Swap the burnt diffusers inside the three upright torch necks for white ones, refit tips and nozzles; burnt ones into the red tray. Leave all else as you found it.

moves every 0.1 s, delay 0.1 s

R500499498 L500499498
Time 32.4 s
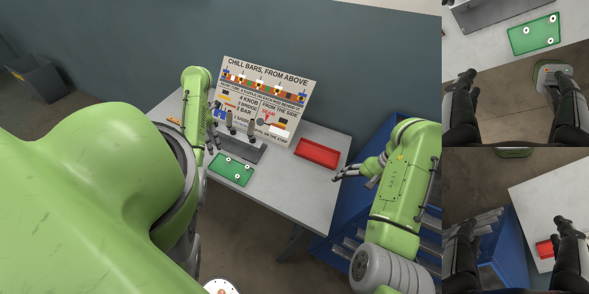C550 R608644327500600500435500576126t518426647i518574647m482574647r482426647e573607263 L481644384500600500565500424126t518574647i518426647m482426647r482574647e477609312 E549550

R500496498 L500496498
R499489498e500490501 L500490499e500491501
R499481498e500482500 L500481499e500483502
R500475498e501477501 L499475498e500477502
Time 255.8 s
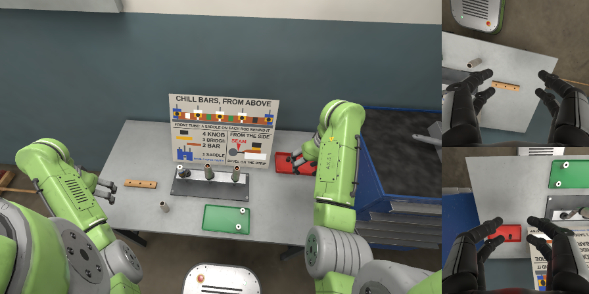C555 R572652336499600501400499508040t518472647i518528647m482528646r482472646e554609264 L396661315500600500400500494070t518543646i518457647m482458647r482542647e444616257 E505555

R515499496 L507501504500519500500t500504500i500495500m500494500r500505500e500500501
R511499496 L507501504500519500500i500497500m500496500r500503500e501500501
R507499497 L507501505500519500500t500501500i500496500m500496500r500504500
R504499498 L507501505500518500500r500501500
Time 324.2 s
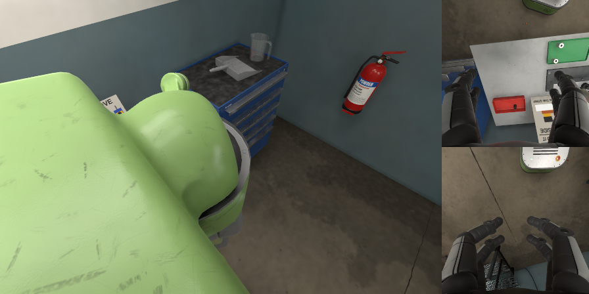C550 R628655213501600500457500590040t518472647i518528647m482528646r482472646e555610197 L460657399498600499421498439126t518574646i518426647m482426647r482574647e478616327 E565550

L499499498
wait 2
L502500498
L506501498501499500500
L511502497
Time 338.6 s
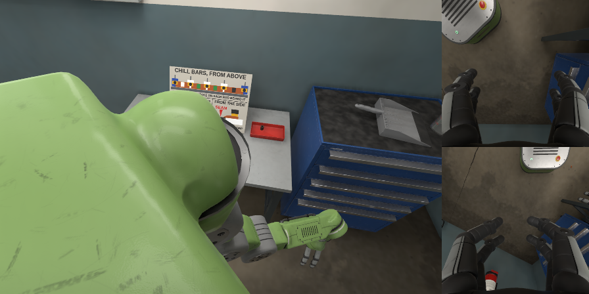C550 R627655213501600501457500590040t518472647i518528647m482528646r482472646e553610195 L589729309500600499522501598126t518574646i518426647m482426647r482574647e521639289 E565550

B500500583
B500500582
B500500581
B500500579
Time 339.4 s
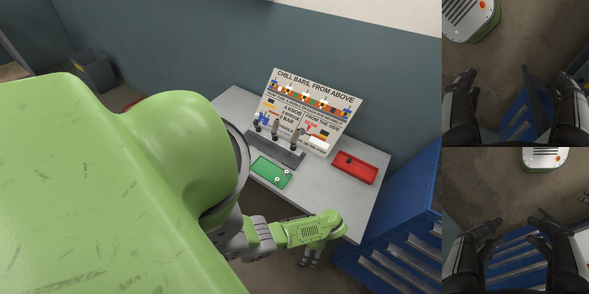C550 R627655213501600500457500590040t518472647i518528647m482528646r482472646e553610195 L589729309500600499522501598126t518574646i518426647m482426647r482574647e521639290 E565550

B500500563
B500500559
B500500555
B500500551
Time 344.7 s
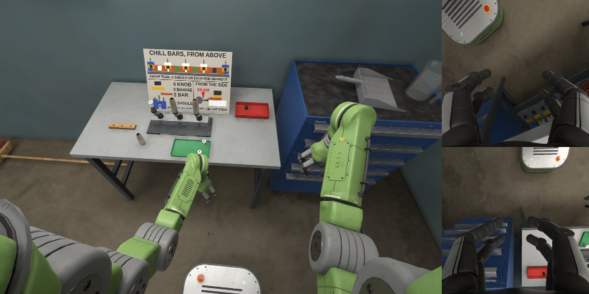C555 R579654336500600501400500508040t518472647i518528647m482528646r482472646e556609265 L477722345500600500425500567084t518553647i518452647m482452647r482547647e456639273 E505555

L501493494t500491498i500512486m500512485r500488486
L500493493t500491494i500511489m500511489r500489490
L500493494t500492490i500510494m500510493r500490494
L500496493t500491488i500509498m500509498r500491498
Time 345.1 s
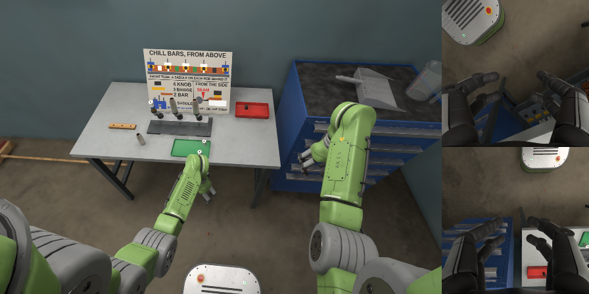C555 R579654336500600501400500508040t518472647i518528647m482528646r482472646e556609265 L477719342500600500426500567057t518542644i518469633m482468633r482531633e456640270 E505555

L500496495t500489490i500506499m500506499r500494499
L500497497t500491494i500505500m500505500r500496500
L500498498t500493497
Lt500493499
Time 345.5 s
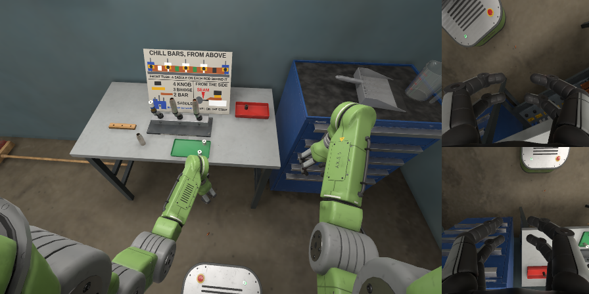C555 R579654336500600501400500508040t518472647i518528647m482528646r482472646e556609265 L477718340500600500426500567036t518529631i518477631m482477631r482523631e455640268 E505555

Lt500496499i500502499m500502499r500498499
Lt500496499i500505498m500505498r500495498
Lt500498500i500499500m500501500r500499500
Lt500499500i500502499m500502499r500498499
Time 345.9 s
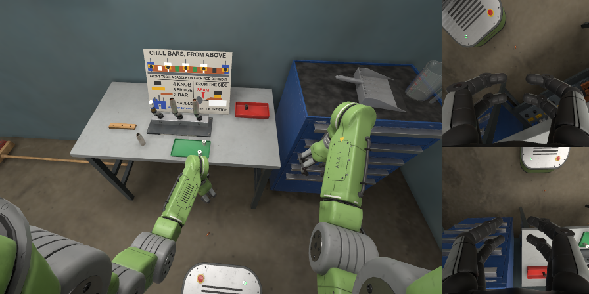C555 R579654336500600501400500508040t518472647i518528647m482528646r482472646e556609265 L477718340500600500426500567026t518522630i518481630m482480630r482520630e455640268 E505555

Lt500500501i500498501m500498501r500502501
hold
L499500500i500498501
hold
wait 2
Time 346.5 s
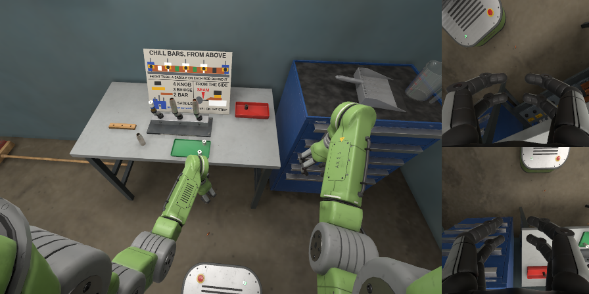C555 R579654336500600501400500508040t518472647i518528647m482528646r482472646e556609265 L477718340500600500426500567026t518521631i518479631m482479630r482521630e455640268 E505555

R499500499
R499502499 L500502499
R500505499e500506501 L500506499e500507500
R500509499e500511501 L499509499e500512499
R500512499e500514501 L499512499e500514499
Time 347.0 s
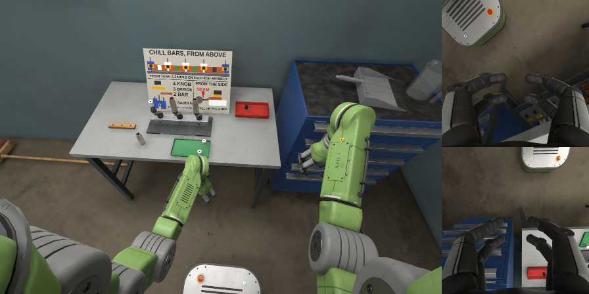C555 R579654336500600501400500508040t518472647i518528647m482528646r482472646e556608265 L477718340500600500426500567026t518521631i518479631m482479630r482521630e455639268 E505555

R499514499e500515501 L500515500e500515500
R499518499e500518501 L500518499e500518500
R500521499e500521501 L500521499e500520500
R500524499e500523500 L500523499e500521501
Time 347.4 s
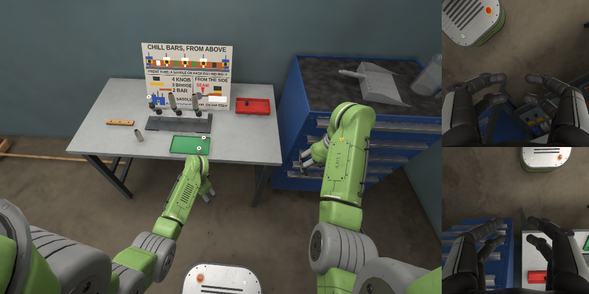C555 R579654336500600501400500508040t518472647i518528647m482528646r482472646e556608265 L477718340500600500426500567026t518521631i518479631m482479630r482521630e455639268 E505555

R500525499e500524500 L500524499e500521501
R499523499e500523500 L499523499e500521501
R499521499e500522501 L499522500e500521500
R500520499e500521501 L499520500e500521500
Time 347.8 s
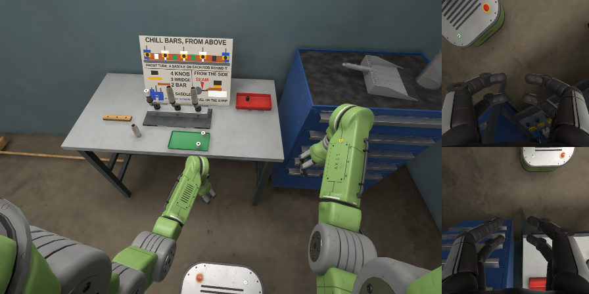C555 R579656336500600501400500508040t518472647i518528647m482528646r482472646e556608265 L477720340500600500426500567026t518521631i518479631m482479630r482521630e455639268 E505555

R500519499e500520501 L500519499e500521500
R500519499e500520501 L500520499e500521500
R499520499e500521501 L499521499e500521500
R499521499e500522501 L499521499e500521500
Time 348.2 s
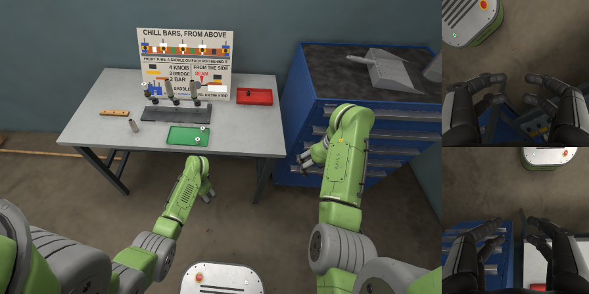C555 R579655336500600501400500508040t518472647i518528647m482528646r482472646e556608265 L477719340500600500426500567026t518521631i518479631m482479630r482521630e455639268 E505555

R500521499e500522501 L500522499e500521500
R500520499e500521501 L500520500e500521500
R500520499e500521501 L500520500e500521500
R499520499e500521501 L500520499e500521500
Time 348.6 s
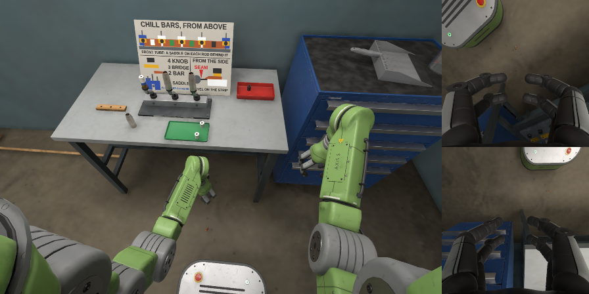C555 R579655336500600501400500508040t518472647i518528647m482528646r482472646e556608265 L477719340500600500426500567026t518521631i518479631m482479630r482521630e455639268 E505555

R499521499e500521501 L500521499e500521500
R500520499e500521501 L499520500e500521500
R500521499e500522501 L499521500e500521500
R500520499e500521501 L500521499e500521500
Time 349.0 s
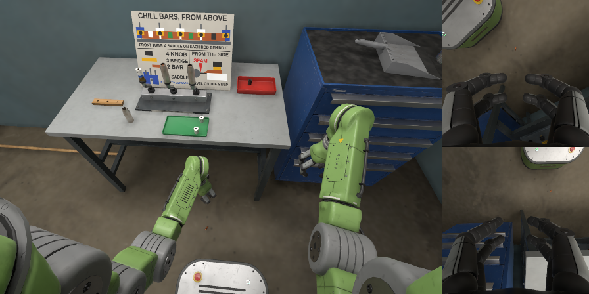C555 R579655336500600501400500508040t518472647i518528647m482528646r482472646e556608265 L477719340500600500426500567026t518521631i518479631m482479630r482521630e455639268 E505555

R499519499e500520501 L500520499e500521500
R499521499e500521501 L500520499e500521500
R500521499e500521501 L500520499e500521500
R500521499e500521501 L500521500e500521500
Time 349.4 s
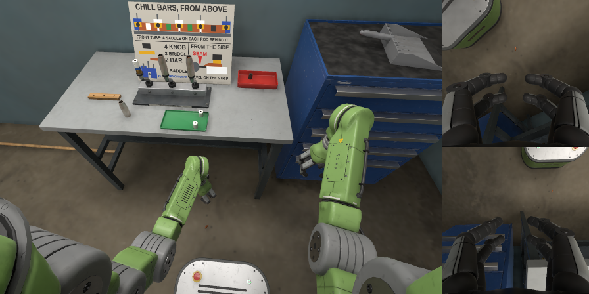C555 R579656336500600501400500508040t518472647i518528647m482528646r482472646e556608265 L477720340500600500426500567026t518521631i518479631m482479630r482521630e455639268 E505555

R499519499e500521501 L499520500e500521500
R499520499e500522501 L499521499e500521500
R500521500e500522501 L500521499e500521500
R500522499e500521501 L500522499e500521500
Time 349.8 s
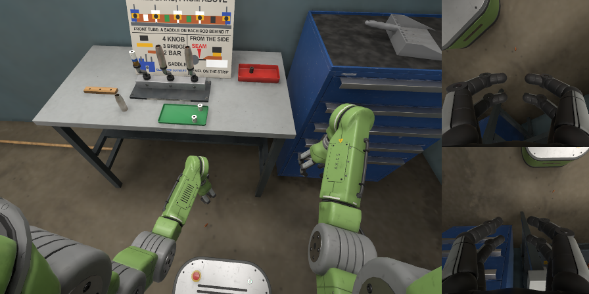C555 R579656336500600501400500508040t518472647i518528647m482528646r482472646e556608265 L477720340500600500426500567026t518521631i518479631m482479630r482521630e455639268 E505555

R500519499e500520501 L500519500e500521500
R500520499e500521501 L500520500e500521500
R500520499e500522501 L500521500e500521500
R499521499e500522501 L500521499e500521500
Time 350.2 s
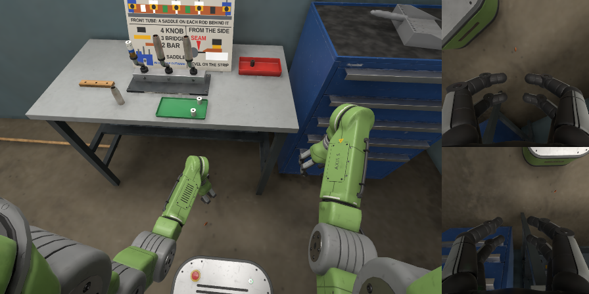C555 R579656336500600501400500508040t518472647i518528647m482528646r482472646e556608265 L477720340500600500426500567026t518521631i518479631m482479630r482521630e455639268 E505555

R499521500e500521501 L499521499e500521500
R500520499e500520501 L499520499e500521500
R500520499e500521501 L500520500e500521500
R500520499e500521501 L500520500e500521500
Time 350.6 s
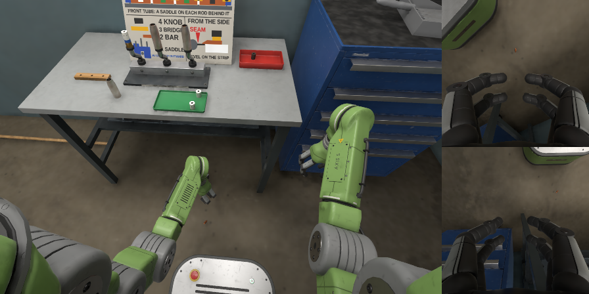C555 R579655336500600501400500508040t518472647i518528647m482528646r482472646e556608265 L477719340500600500426500567026t518521631i518479631m482479630r482521630e455639268 E505555

R499520500e500521501 L500520500e500521500
R499519500e500520501 L500520500e500521500
R500518499e500520501 L500518500e500521500
R500515499e500519501 L500516499e500520499
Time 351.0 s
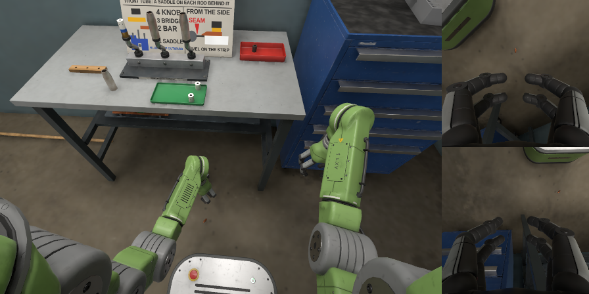C555 R579655336500600501400500508040t518472647i518528647m482528646r482472646e556608265 L477719340500600500426500567026t518521631i518479631m482479630r482521630e455639268 E505555

R500512499e500515501 L500512499e500516499
R499509499e500510501 L500509499e500511500
R499506499 L500506500e500506500
hold
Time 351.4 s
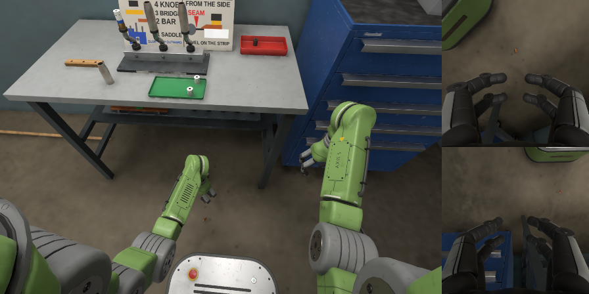C555 R579654336500600501400500508040t518472647i518528647m482528646r482472646e556608265 L477718340500600500426500567026t518521631i518479631m482479630r482521630e455640268 E505555

hold
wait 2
R500501500
R500503499e500504501 L499503500e500503500
R500507499e500507500 L499507499e500508500
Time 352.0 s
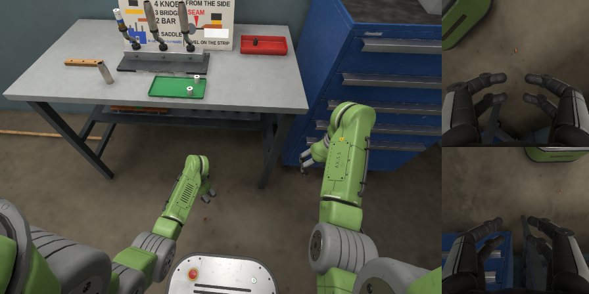C555 R579654336500600501400500508040t518472647i518528647m482528646r482472646e556609265 L477718340500600500426500567026t518521631i518479631m482479630r482521630e455640268 E505555

R500511499e500511500 L500511499e500512500
R500514499e500515501 L500515500e500515500
R500518499e500519501 L500518500e500518500
R499522500e500521501 L500521499e500520500
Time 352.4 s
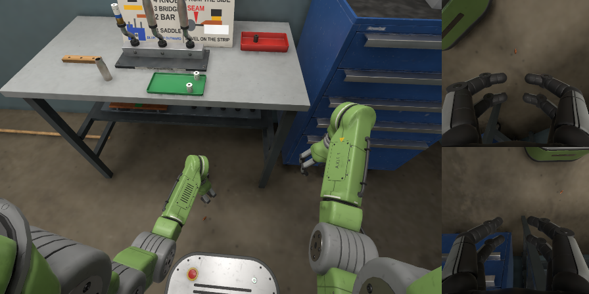C555 R579654336500600501400500508040t518472647i518528647m482528646r482472646e556609265 L477718340500600500426500567026t518521631i518479631m482479630r482521630e455640268 E505555

R499525500e500523500 L500525499e500520501
R500523499e500523500 L500524500e500520501
R500519499e500521500 L500520500e500520500
R500518499e500520501 L500519500e500520500
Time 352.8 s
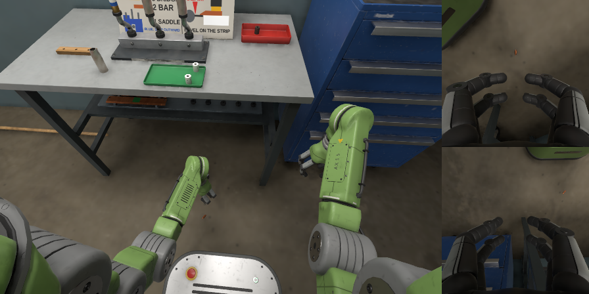C555 R579656336500600501400500508040t518472647i518528647m482528646r482472646e556610265 L477720340500600499426501567026t518521631i518479631m482479630r482521630e455640268 E505555

R500519500e500520501 L499519500e500520500
R500520500e500520501 L499520500e500520500
R500521500e500520500 L500521500e500520500
R500520499e500520500 L500520499e500520500
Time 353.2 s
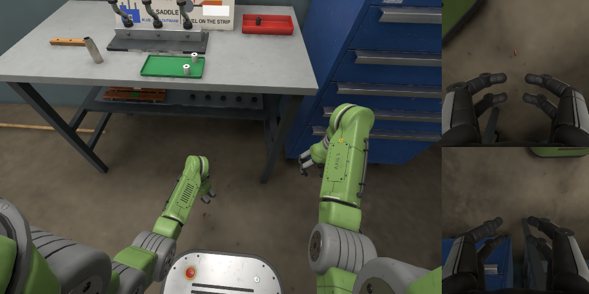C555 R579655336500600501400500508040t518472647i518528647m482528646r482472646e556610265 L477720340500600500426500567026t518521631i518479631m482479630r482521630e455640268 E505555

R499518499e500520500 L500518499e500520499
R499519499e500521500 L500519500e500520500
R500520500e500520501 L500520500e500520500
R500519500e500519501 L500519500e500520500
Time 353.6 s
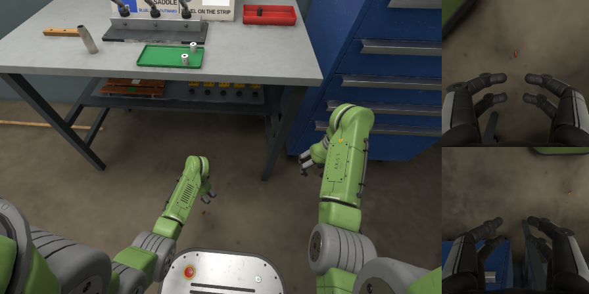C555 R579656336500600501400500508040t518472647i518528647m482528646r482472646e556610265 L477720340500600500426500567026t518521631i518479631m482479630r482521630e455640268 E505555

R500518499e500520501 L500518500e500520500
R500520499e500521500 L500520500e500520500
R500520500e500520501 L500520500e500520500
R500520500e500520501 L500521500e500520500
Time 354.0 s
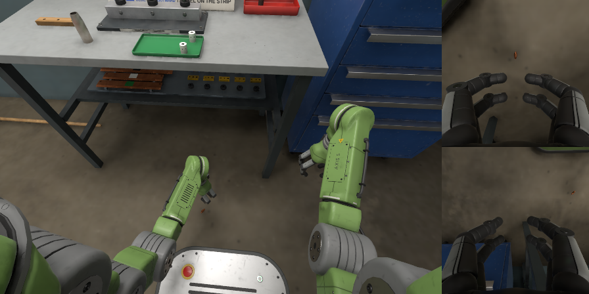C555 R579656336500600501400500508040t518472647i518528647m482528646r482472646e556610265 L477720340500600500426500567026t518521631i518479631m482479630r482521630e455640268 E505555

R500519499e500520500 L500520500e500520500
R499520499e500521500 L500520499e500520499
R499518500e500520501 L500518500e500520499
R500519500e500520501 L500519500e500520500
